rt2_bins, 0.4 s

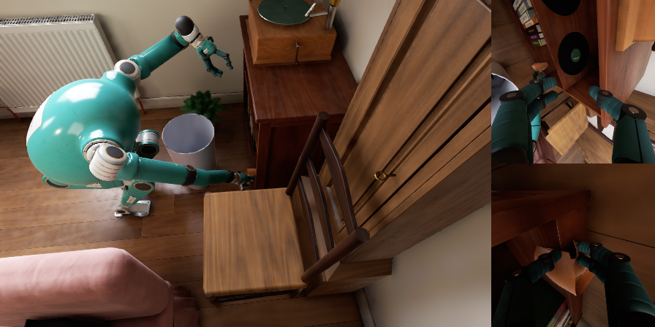R 718 -17 79, 58 25 -78, -80 0 -59, 22, tips 0 -26 145, 12 13 146, -12 13 146. L 611 194 730, 61 -21 -76, 71 -27 65, 48, tips 0 33 145, 12 -32 146, -12 -31 146. Camera 601 -812 1502, 6 55 -84, 100 -10 0

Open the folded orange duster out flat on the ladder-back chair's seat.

0 133 130 134 128 128 128 255 128 141 122 128 118 124 128 118 124 128 128 128 128 128 128 157 128 128 128 128 128 128 128 128 128
